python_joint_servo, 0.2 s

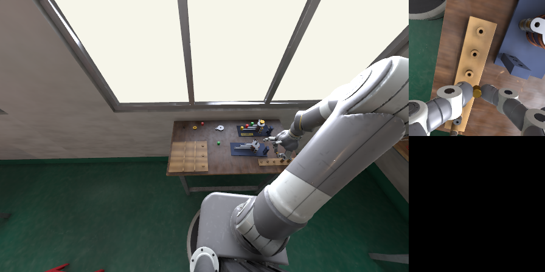R joints 37 26 8 119 -16 41 -55, 460 -235 878, 0 0 -100, 94 33 0, 7, tips 0 -16 175, 30 101 174, 0 14 178, -30 94 177. Torso joints 736. Base. Camera 13 163 1596, 59 6 -81, 10 -100 0
arm.servo_j([0.653, 0.453, 0.139, 2.076, -0.286, 0.714, -0.964])
arm.gripper.move(0.007)
arm.move_thumb(0.000, -0.016, 0.175)
arm.move_index(0.030, 0.101, 0.174)
arm.move_middle(0.000, 0.014, 0.178)
arm.move_ring(-0.030, 0.094, 0.177)
torso.move(0.736)
base.move(0.000, 0.000, 0.000)

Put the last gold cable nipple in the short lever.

arm.servo_j([0.662, 0.448, 0.175, 2.076, -0.322, 0.733, -1.076])
arm.gripper.move(0.000)
arm.move_thumb(0.000, -0.010, 0.173)
arm.move_middle(0.000, 0.003, 0.174)
